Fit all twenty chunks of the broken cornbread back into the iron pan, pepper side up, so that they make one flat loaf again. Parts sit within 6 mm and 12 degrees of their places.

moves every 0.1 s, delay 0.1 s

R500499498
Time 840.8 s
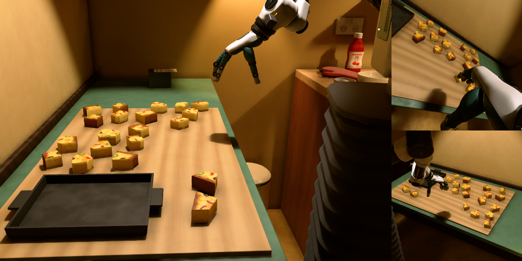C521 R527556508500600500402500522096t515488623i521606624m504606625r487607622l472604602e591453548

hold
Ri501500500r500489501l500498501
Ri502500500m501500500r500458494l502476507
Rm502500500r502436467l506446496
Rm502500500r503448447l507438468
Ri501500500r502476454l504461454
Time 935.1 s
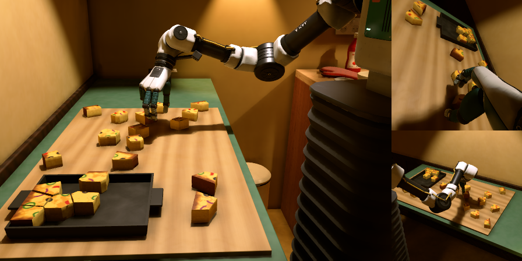C521 R471584517500600500453500412059t515510624i524584625m507583625r490540566l478539560e556548537

B496502455
B497501466
B499501479
hold
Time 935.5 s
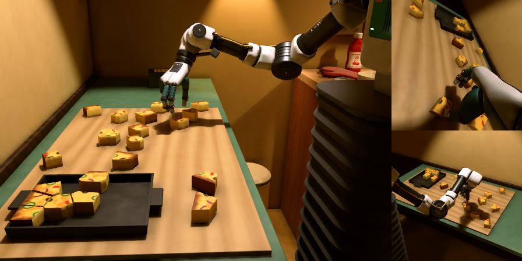C521 R483584533500600500443500418059t515510624i524584625m507583625r490540566l478539560e571548543

hold
hold
hold
hold
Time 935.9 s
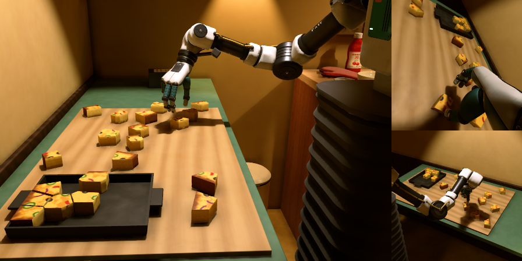C521 R483585534500600500442500418059t515510624i524584625m507583625r490540566l478539560e572548543

hold
R501500502t500501500i500499500
R501503505500501500500
R501510505
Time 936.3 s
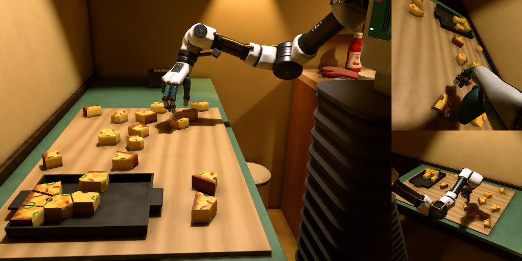C521 R483585535500600500442500419058t515510624i524583625m507583625r490540566l478539560e572548543

R501517502
R501520499
R501520498
R501515499
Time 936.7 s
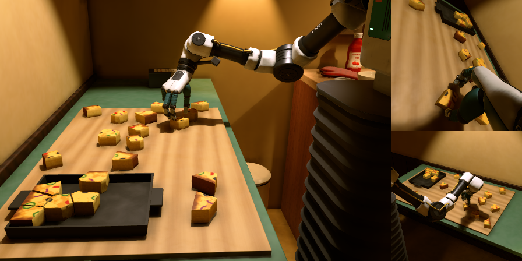C521 R483593536500600500442500419058t515510624i524583625m507583625r490540566l478539560e572550542

R501510499
hold
hold
R500498499
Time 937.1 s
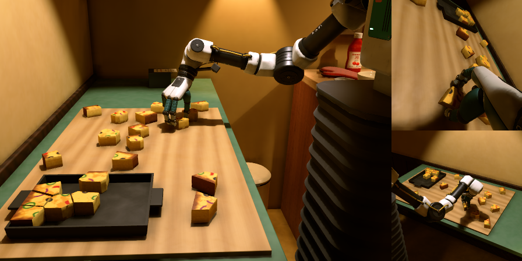C521 R483597536500600500442500419058t515510624i524583625m507583625r490540566l478539560e572552540

hold
Rt500505500i500495500m500495500
hold
Rt500505500i500495500m500495500
Rt500504500i500495500m500495500
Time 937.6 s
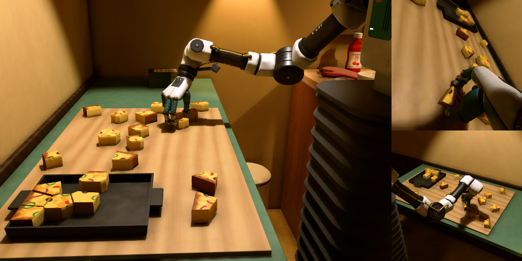C521 R483597536500600500442500419050t515514624i524579625m507579625r490540566l478539560e572552540

Rt500504500i500495500m500495500
Rt500504500i500495500m500495500
Rt500504500i500495500m500495500
Rt499500500i500495500m500495500
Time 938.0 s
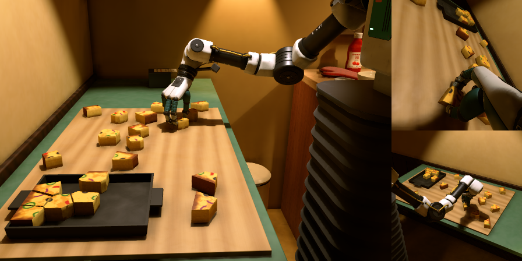C521 R483597536500600500442500419041t515518624i524574626m507574625r490540566l478539560e572552540

Rt500502500i500499500m500499500
Rt500507499i500498499m500499499r500500499l501501498
Rt501511498i499498499m500499499r500500497
Ri499497499m500498499l501501497
R501496499t501509499i499494499m499495499r500500497l501500497
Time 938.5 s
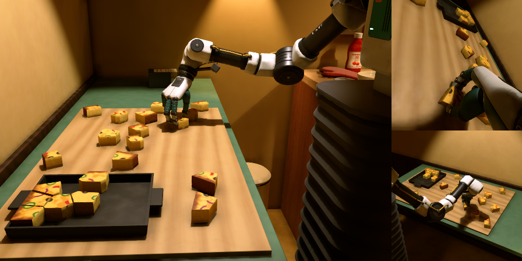C521 R483597536500600500442500419039t515519624i524573625m507573625r490540564l479540558e572552540

R501488499r500500497
R501479498r500500497l500500498
R499471493500502500500m500496499r500500497l500500498
R496469485500506500500
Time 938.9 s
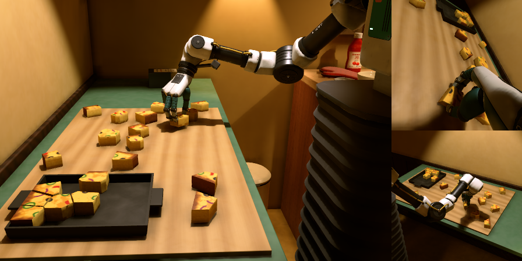C521 R483593536500600500442500419039t515519624i523572625m506572625r490540561l479540556e572551541

R489478469500513500500i500495499r500501497l500501498
R483490453500519500500
R478497442500523500500l500501498
R477498439500524500500
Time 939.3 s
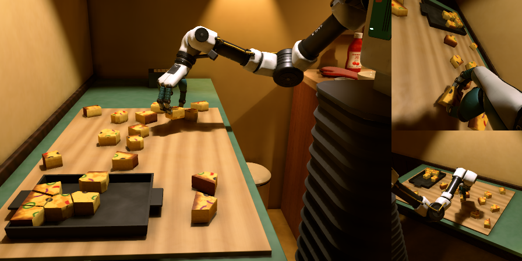C521 R477584521500600500426500433039t515519624i524572625m506572625r490541558l479541553e569559528

R477499440501524500500r499501499l500501498
R478499440501525500500
R478499440501525500500
R479498442501524500500r500502499
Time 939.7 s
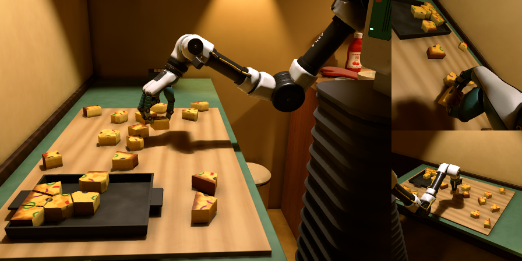C521 R469584499500600500408500460039t515519624i524572625m506572625r490541557l478542551e563565503

R484498454501518501500
R489499469501512501500
R495499485
R499498495500502500500
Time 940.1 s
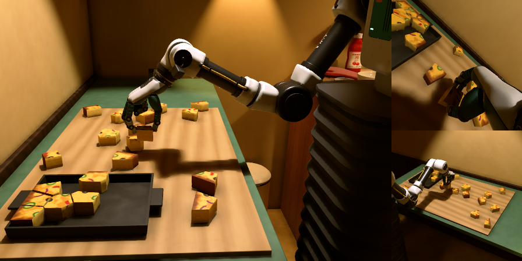C521 R461584479500600500401500486039t515519624i524572625m506572625r490543556l478542551e559563477

hold
hold
hold
hold
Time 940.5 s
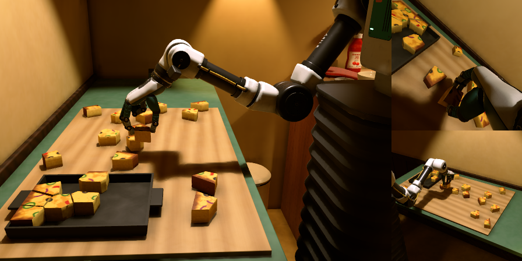C521 R461584478500600500401500488039t515519624i524572625m506572625r490543556l478542551e559563476

R501499499
R502500499
hold
hold
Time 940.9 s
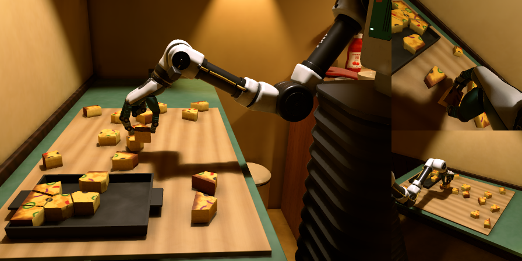C521 R461585478500600500401500488039t515519624i524572625m506572625r490543556l478542551e559563476

hold
B501503500
B505511499
R500498498 B510522499
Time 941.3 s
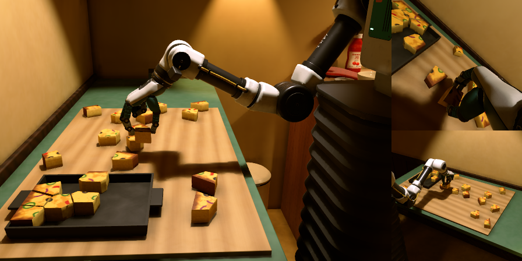C521 R461585477500600499401500488039t515519624i524572625m506572625r490543556l478542551e558563474

B515534499
R498499494501500500500 B519544499
B523552499
B525556499
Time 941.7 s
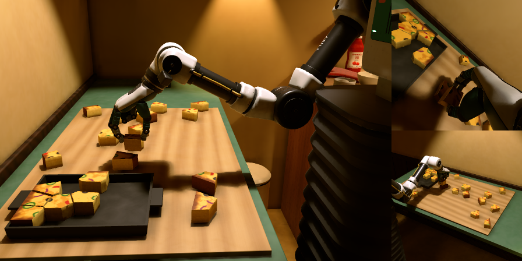C521 R455585461500600500401500489039t515519624i524572625m506572625r490543556l478542551e554563461

B526558498
B526558498
B524553498
B521548499
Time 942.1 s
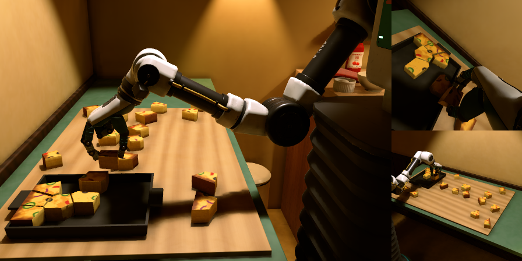C521 R445585434500600500401500489039t515519624i524572625m506572625r490543556l478542551e543563431

B517540499
B513531499
B508519499
hold
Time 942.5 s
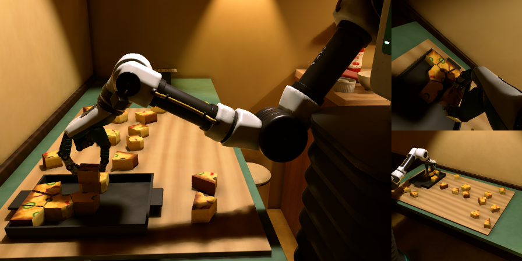C521 R440585420500600501401500489039t515519624i524572625m506572625r490543556l478542551e539563419

hold
hold
hold
hold
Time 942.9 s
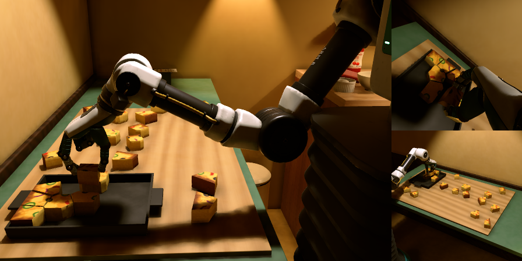C521 R440585421500600500401500490039t515519624i524572625m506572625r490543556l478542551e538563417

hold
R501498497
hold
hold
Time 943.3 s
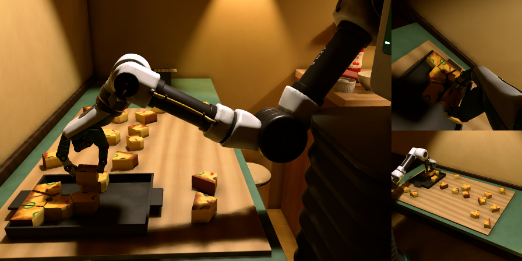C521 R440585420500600500401500489039t515519624i524572625m506572625r490543556l478542551e538563416

hold
hold
R502500498
R503502497501500501500
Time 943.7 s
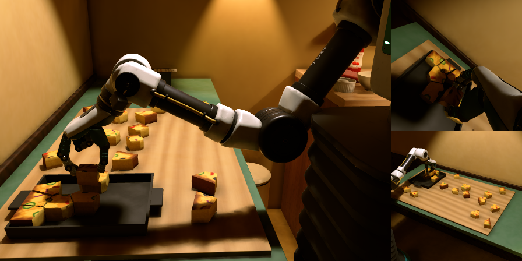C521 R440585420500600500401500490039t515519624i524572625m506572625r490543556l478542551e538563416

R503502498
R502502499
R501503499
R501505499
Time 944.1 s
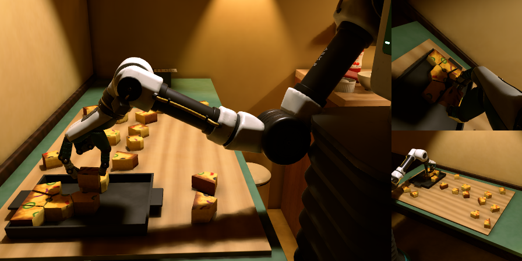C521 R441587420499600501401499489039t515519624i524572625m506572625r490543556l478542551e539564416

R501506499
R501507499
R501507499
R501506499
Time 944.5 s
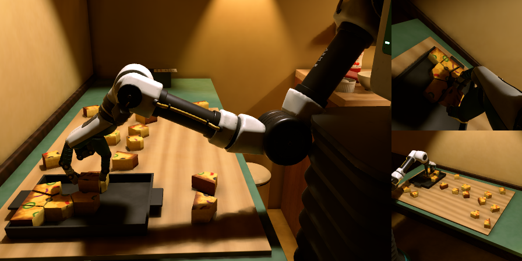C521 R441590420499600501401499489039t515519624i524572625m506572625r490543556l478542551e540564416

R501506499
R501507499
R501507499
R501505499
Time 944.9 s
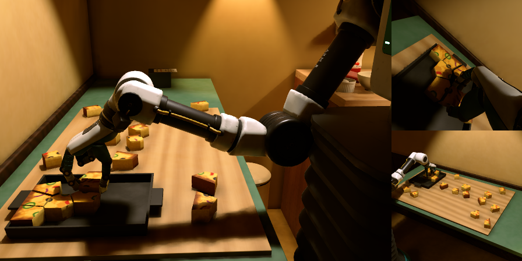C521 R441594420499600501401499490039t515519624i524572625m506572625r490543556l478542551e541565416

R501503500
R501502500
R501500499
hold
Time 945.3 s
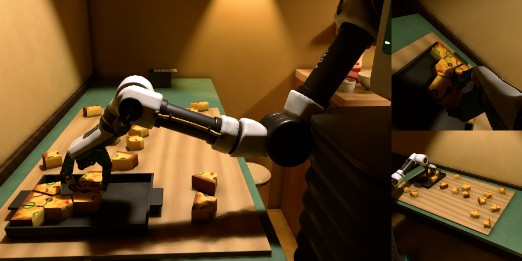C521 R441596420499600501401499490038t515519624i524572625m506572625r490543556l478542551e542565417

hold
Rt500505500i500498500m500498500
Rt501500500i500499500m500499500
Rt500498500i500502500m500502500
Rt500496500i500504500m500504500
hold
Rt500498500i500503500m500503500
Rt500501500i500502500m500502500r500499502l500499501
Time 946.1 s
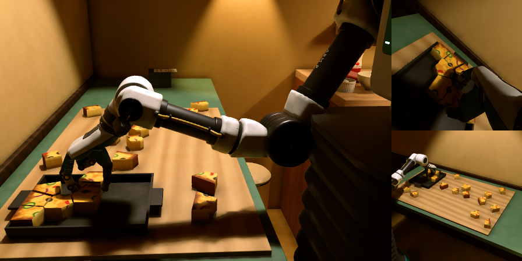C521 R441596420499600501401499490047t515515625i524576625m506576625r490543556l478542551e542565417

Rr500498506l501498505
R501493499r500498504l500498504
R501483499r500497504l501498504
R501474501500502500500r500499505l501498503
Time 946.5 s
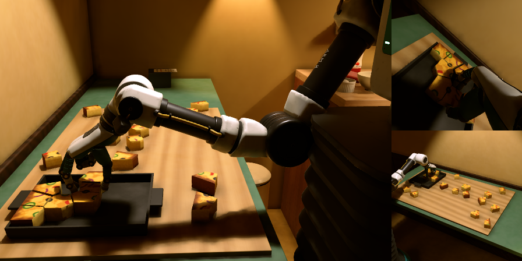C521 R441593420499600501401499490046t515516625i524577625m506577625r490541561l478539555e541565416

R502471504500507499500
R503477510500515499500l500500502
R504488516500524500500
R505496519500529500500r500500501l500501501
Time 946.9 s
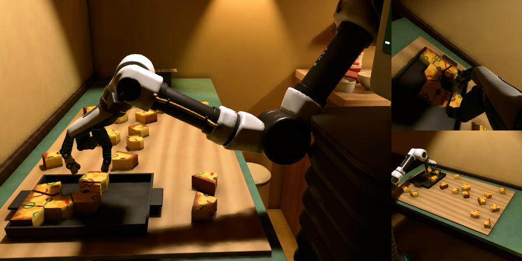C521 R442584424500600501401500511046t515516625i524577625m506577625r490540565l479538558e540564415

R506498521500532500500l500501501
R505498522500533500500
R505498522500532500500l500500501
R505498522501533500500
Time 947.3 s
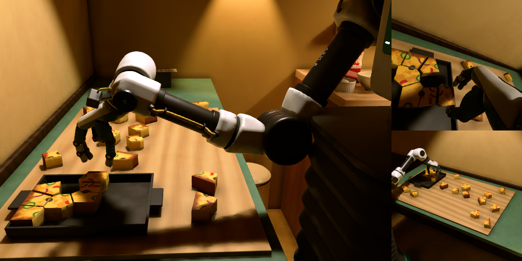C521 R443584432500600500413500550046t515516625i524577625m506577625r490540566l478539559e540563414

R505498522501533500500
R505499522501533500500
R505498522501533500500
R506498522500532500500
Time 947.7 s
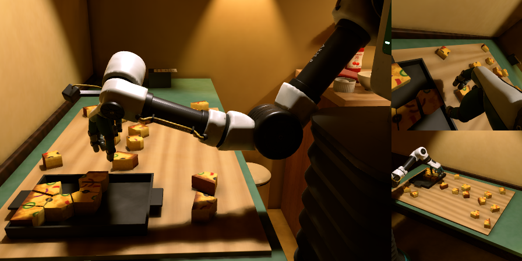C521 R445584442500600500447500585046t515516625i524577625m506577625r490540566l478539559e535561416

R506498522500532500500
R505498522500533500500
R505498522500533500500
R505498522500532500500
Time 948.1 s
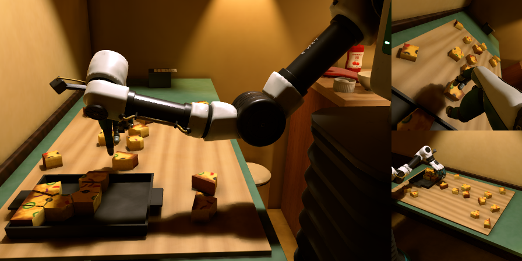C521 R447584452500600500492500600046t515516625i524577625m506577625r490540566l478539559e528556420

R506498522501532500500
R505497518501528500500
R504497513500521500500
R503497507500512500500
